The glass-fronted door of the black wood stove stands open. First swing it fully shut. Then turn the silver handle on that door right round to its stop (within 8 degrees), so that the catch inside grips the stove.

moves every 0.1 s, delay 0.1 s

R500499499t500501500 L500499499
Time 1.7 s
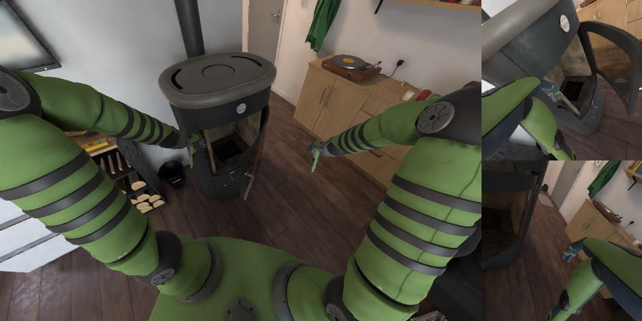C552 R591663379500600500521500598118t515472641i523610644m506610644e579534294 L446650376500600500479500402118t515527641i523390644m506390644e423523290

Rt500506502i500494500m500494500
R499500498501499500500t500511502i500488500m500488500
R499501498502498500500t500511504i500488500m500488500
R499502497503497501500t500512501i500488500m500488500
R498504496504496501500t500509499i500488500m500488500
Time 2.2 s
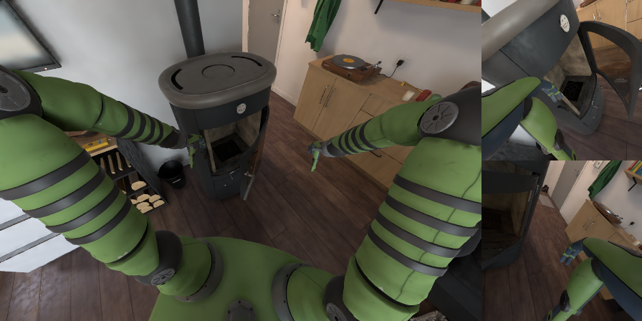C552 R591663379500600501519499598099t515484645i523597644m506598644e582534293 L446650376500600500479500402118t515527641i523390644m506390644e423523290

R496505495505495502500t500505498i500488500m500488500
R494505494506494502500t500505500i500488500m500488500
R493506493507493502500t500506501i500489500m500489500
R492507492508492502500i500495500m500495500
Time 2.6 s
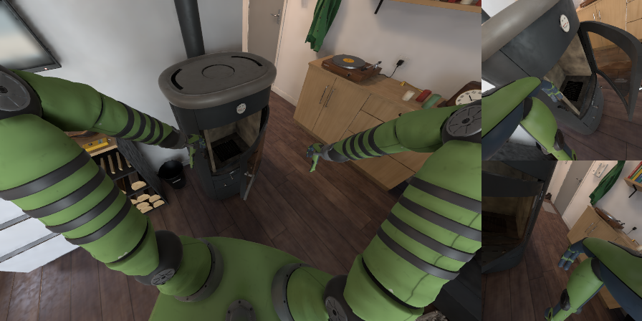C552 R589665378498600507513493599077t515490646i523581644m506582644e593536291 L446650376500600500479500402118t515527641i523390644m506390644e423523290

R490508491509491503500t500507499i500497500m500496500
R489509489510490503500t500507501
R487510488510490503500
R485511487511489503500t500505501
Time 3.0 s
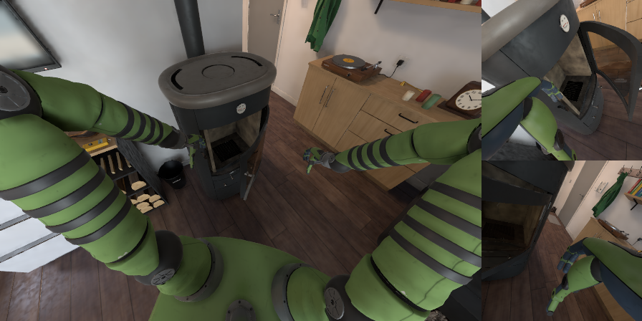C552 R585668375494598518501482598061t515500645i523577644m506577644e605541289 L446650376500600500479500402118t515527641i523390644m506390644e423523290

R483512486511488504500t500501500i500499500
R481513484512487504500t500505501i500496499m500498499
R479513482513487504500t500502500i500499500m500501500
R476513482513487504500t500504501i500498500m500499500
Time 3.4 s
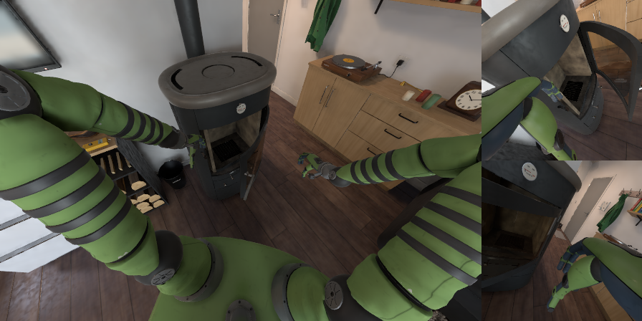C552 R578673371487594531487467594055t515505646i523574643m506575643e615548290 L446650376500600500479500402118t515527641i523390644m506390644e423523291

R475514481513486504500t499500500i500502501m500501501
R474514480514486504500i500502500
R473514479514485504500m500501500
R471514479514485505500
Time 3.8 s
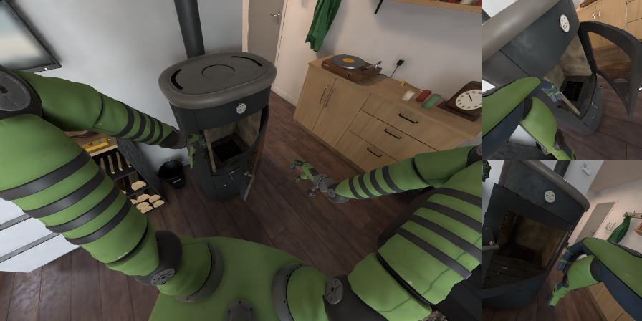C552 R568678364476587544473451583055t515506646i523576644m506576644e623559294 L446650376500600500479500402118t515527641i523390644m506390644e423523291

R471515479514485504500
R471515479514485504500
R470515480514485504500
R471514481514485505500
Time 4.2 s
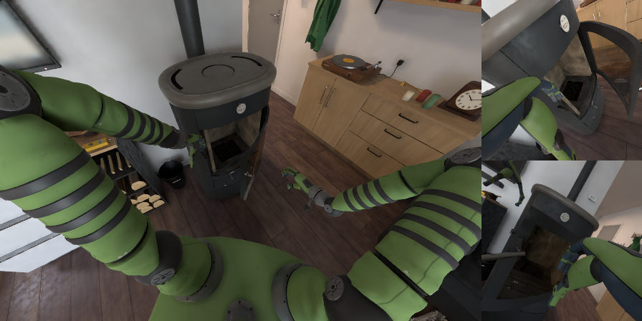C552 R557683357463576553461436566056t515505646i523577644m506577644e629575301 L446650376500600500479500402118t515527641i523390644m506390644e423523291

R471514481514485504500
R472513482514486504500
R471512482514486504500
R472511484514486504500
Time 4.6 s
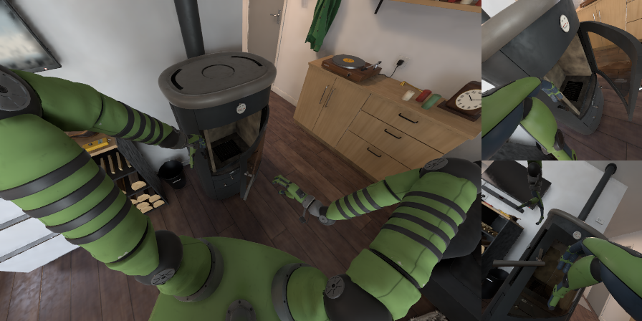C552 R545687351449564557455423545056t515505646i523577644m506577644e632591306 L446650376500600500479500402118t515527641i523390644m506390644e423523290

R474511486513486504500
R476511488512486503500
R477510489512487503500
R479509490512488503500
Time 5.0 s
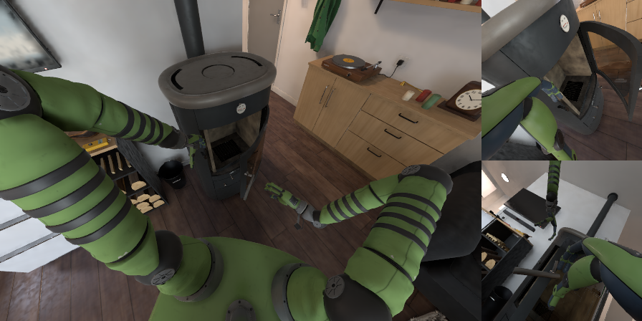C552 R535691346436552557452415523056t515505646i523577644m506577644e630604312 L446650376500600500479500402118t515527641i523390644m506390644e423523290

R480508492511488503500
R482507494510489503500
R484506496510490502500
R486506497509491502500
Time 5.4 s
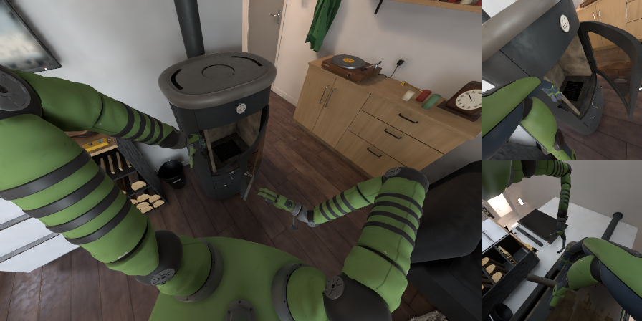C552 R527693343426541553454411504056t515505646i523577644m506577644e627612316 L446650376500600500479500402118t515527641i523390644m506390644e423523290

R488505498509491502500
R490504499507492502500
R492503500507493502500
R493503500505494501500
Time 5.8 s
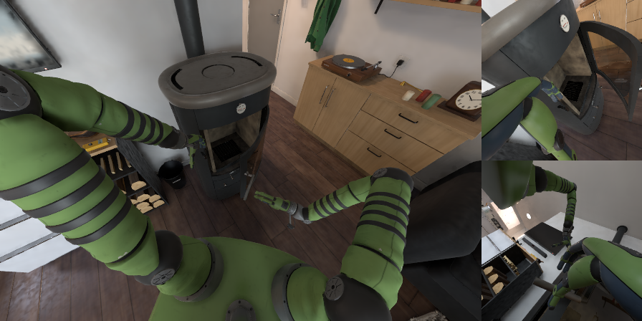C552 R523695343419534549456411489056t515505646i523577644m506577644e623616319 L446650376500600500479500402118t515527641i523390644m506390644e423523290

R494502500504495501500
R496501500503497501500
R497500499503498501500
hold
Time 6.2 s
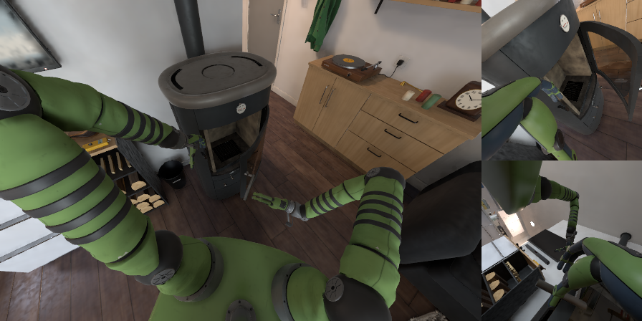C552 R520696343416530545459411482056t515505646i523577644m506577644e621618321 L446650376500600500479500402118t515527641i523390644m506390644e423523290

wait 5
R500499499
hold
hold
R498500500t500502500i500497500m500496500
R496500501t500504500i500495500m500495500
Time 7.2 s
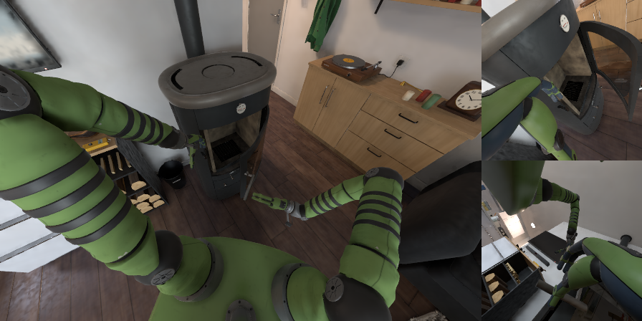C552 R520696343416529545459411481055t515506646i523576644m506576644e621618321 L446650376500600500479500402118t515527641i523390644m506390644e423523290

R493501503i500495500m500495500
R490502504t500505500i500495500m500495500
R488503506t500505500i500495500m500496500
R486503507t500504501i500498500m500499500
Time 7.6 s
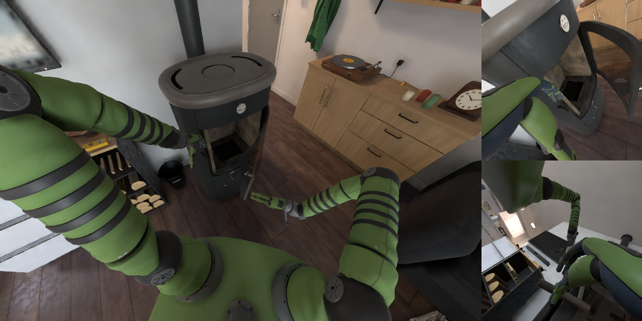C552 R517697344416529545459411481041t515512646i523569644m506569644e619620322 L446650376500600500479500402118t515527641i523390644m506390644e423523290

R486503507t500513501i499492498m500495498
R486504507t500501500i500499500m500499500
R487504506
R488503505
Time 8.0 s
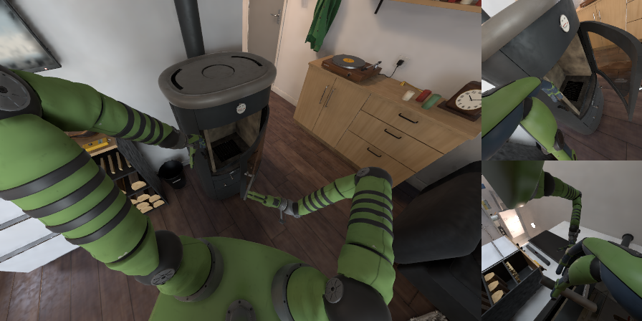C552 R512698347416529545459411481035t515517647i523566643m506567643e616623324 L446650376500600500479500402118t515527641i523390644m506390644e423523290

R491502504
R494501503
R497500501
hold
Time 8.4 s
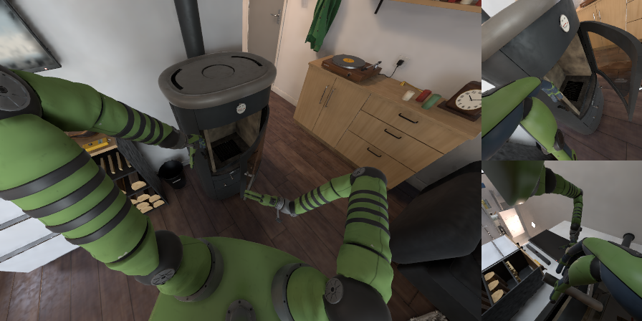C552 R509699349416529545459411481037t515515646i523567644m506567644e614624325 L446650376500600500479500402118t515527641i523390644m506390644e423523290

hold
Rt500503500i500498500m500497500
Rt500508500i500492500m500492500
Rt500512500i500488500m500488500
Rt500512500i500488500m500488500
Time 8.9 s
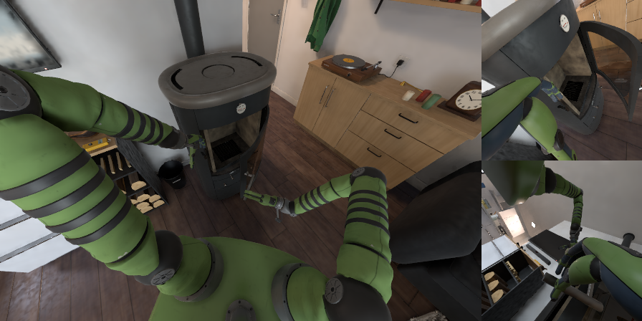C552 R509699348416529545459411481022t515522647i523559644m506559644e614624325 L446650376500600500479500402118t515527641i523390644m506390644e423523290

Rt500504500i500500499m500501499
Rt501516500i498495496m500500497
Rt502532497i497486492m500495495
Rt503540495i497481491m500491496
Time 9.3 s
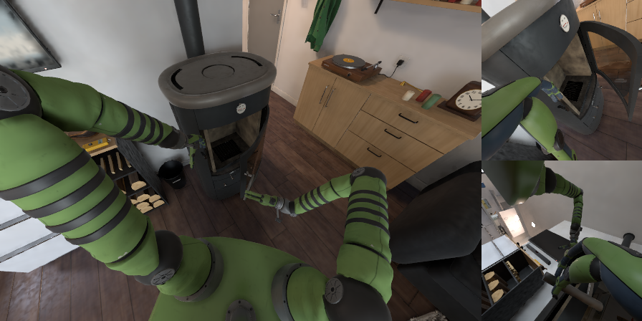C552 R509699349416529545459411481014t515527647i522556642m506557642e614624325 L446650376500600500479500402118t515527641i523390644m506390644e423523290

R499498499
Rt503540493i497478490m499489496
Rm499488496
hold
Rt504541493i497479491m500490496
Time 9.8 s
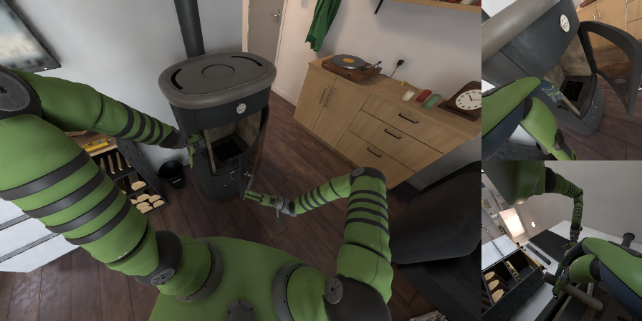C552 R509699348416529545459411481012t514527647i522554642m506555642e614624325 L446650376500600500479500402118t515527641i523390644m506390644e423523290

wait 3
R499499500
R496499500
R494498501500501500500
R492498501
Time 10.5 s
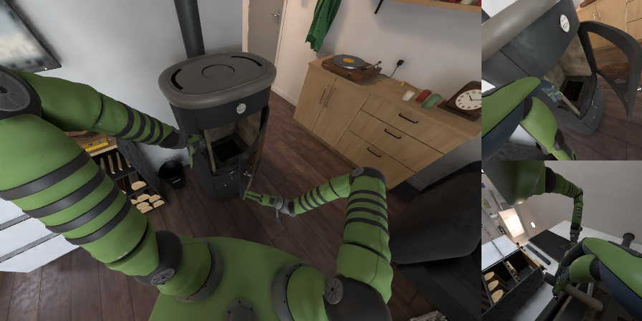C552 R507699349416529545459411481012t514527647i522554643m506555642e613625326 L446650376500600500479500402118t515527641i523390644m506390644e423523290

R491498502500502500500
R489499502500502500500
R488499502500503499500
R487499503500503499500
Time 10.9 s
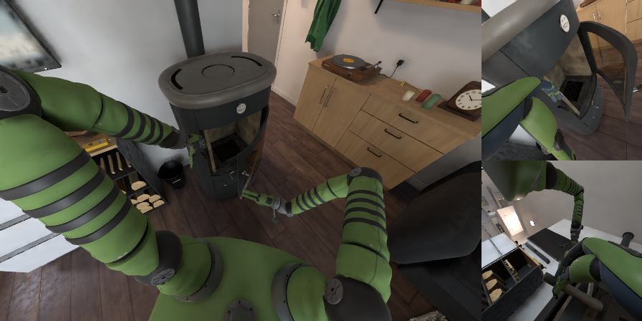C552 R504699350417529548458411482012t514527647i522554643m506555642e612626326 L446650376500600500479500402118t515527641i523390644m506390644e423523290

R485499503501503500500
R484499504501503500500
R483499505500504500500
R482499505500504500500
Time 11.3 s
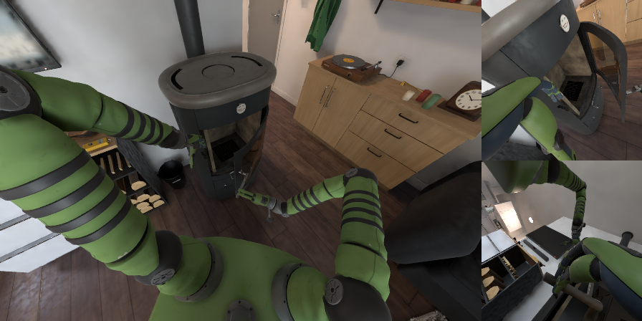C552 R498699352419529551458411484012t514528647i522555643m506555642e610629327 L446650376500600500479500402118t515527641i523390644m506390644e423523290

R481499506500504500500
R480499507501504500500
R480499507500505499500
R479499508500505500500
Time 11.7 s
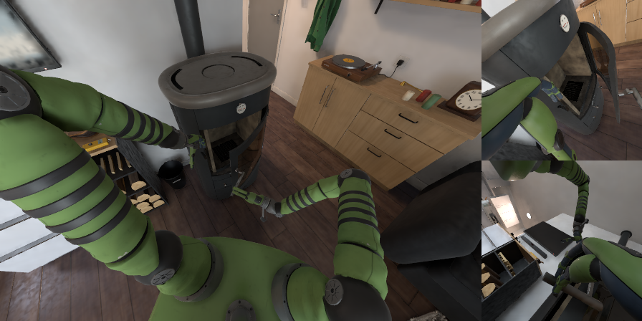C552 R491699355422529556457411486012t514528647i522555643m506555642e606633329 L446650376500600500479500402118t515527641i523390644m506390644e423523290

R478498508500505500500
R477499509501505500500
R478499510500505500500
R478499510500505500500
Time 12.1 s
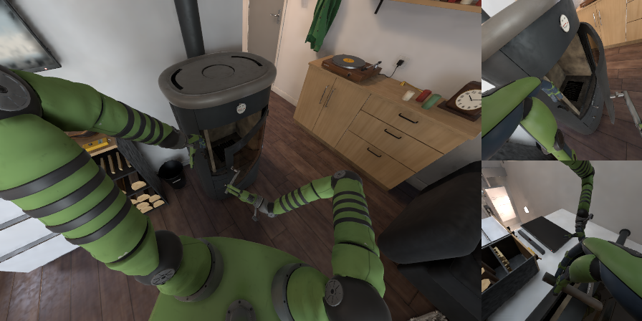C552 R482699358426529561456411489012t514528647i522555643m506555642e601637330 L446650376500600500479500402118t515527641i523390644m506390644e423523290

R478499511500505499500
R477499511501506499500
R477499512501506500500
R477499512500506500500
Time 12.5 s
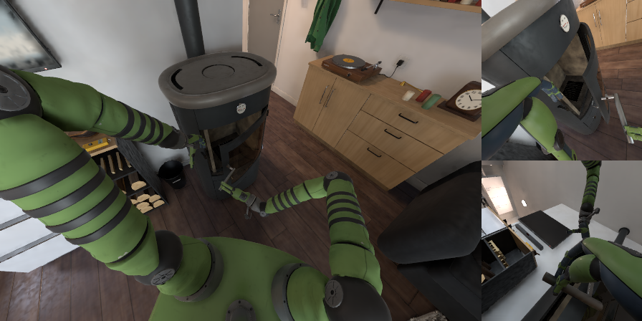C552 R474699363431529566455411492012t514528647i522555643m506555642e595642332 L446650376500600500479500402118t515527641i523390644m506390644e423523290

R478499513500505500500
R478499513500505500500
R479499514500505500500
R479499514500505500500
